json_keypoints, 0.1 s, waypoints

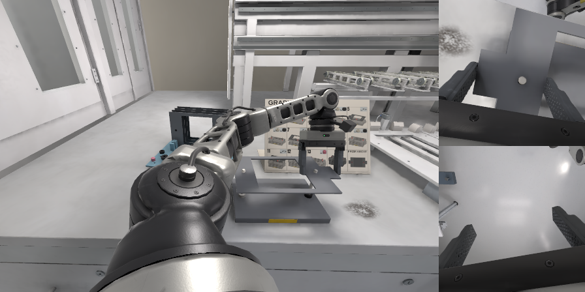R 160 -554 1023, 0 0 -100, 0 100 0, 110. L 455 445 945, -9 -38 -92, -97 24 0, 92. Base. Head 77 28. Camera 61 89 1260, 20 86 -47, 97 -23 0
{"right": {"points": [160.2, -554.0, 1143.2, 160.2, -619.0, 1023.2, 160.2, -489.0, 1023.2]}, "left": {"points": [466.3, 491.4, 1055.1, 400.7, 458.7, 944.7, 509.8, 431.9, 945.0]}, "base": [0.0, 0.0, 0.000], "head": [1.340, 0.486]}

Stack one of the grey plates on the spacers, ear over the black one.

{"right": {"points": [159.2, -553.4, 1143.5, 159.2, -618.4, 1023.5, 159.2, -488.4, 1023.5]}, "left": {"points": [466.4, 490.3, 1035.5, 405.6, 457.5, 924.9, 505.0, 433.0, 924.8]}, "base": [-0.1, 0.0, 0.000], "head": [1.338, 0.486]}
